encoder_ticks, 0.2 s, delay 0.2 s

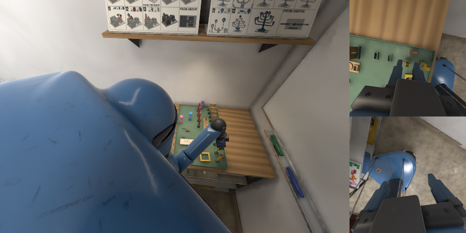R joints -1 -33 141 0 -108 1, 227 -214 847, 0 0 -100, 0 -100 0, 94. L joints 6 4 118 14 -107 -36, 491 210 900, 28 -20 -94, -59 -81 0, 26. Torso joints 666. Base. Head 60 50. Camera 69 67 1588, 32 56 -77, 87 -50 0
2042,1674,3654,2048,815,2054,94,2120,2096,3393,2205,832,1634,26,666,0,0,2048,2732,2616

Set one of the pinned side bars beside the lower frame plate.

2042,1674,3654,2048,815,2054,94,2122,2070,3348,2206,903,1610,26,666,0,0,2048,2731,2616
